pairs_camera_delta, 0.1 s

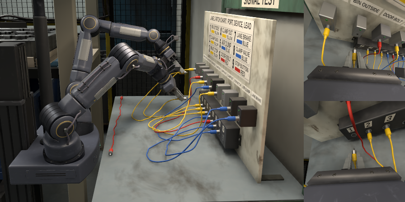R 145 -18 1686, 64 66 40, 2 51 -86, 14. L 149 -152 1729, 65 76 5, 6 2 -100, 13. Base. Camera 532, 0 -96 -28

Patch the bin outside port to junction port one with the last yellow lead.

R: position x=+28 y=+15 z=+6 rotation rx=+0.5 ry=-0.9 rz=-0.3 grip=-13 | L: position x=+23 y=+4 z=-3 rotation rx=-0.4 ry=+0.7 rz=-0.3 grip=-13 | base forward=+0 left=+0 turn_left=+0.0
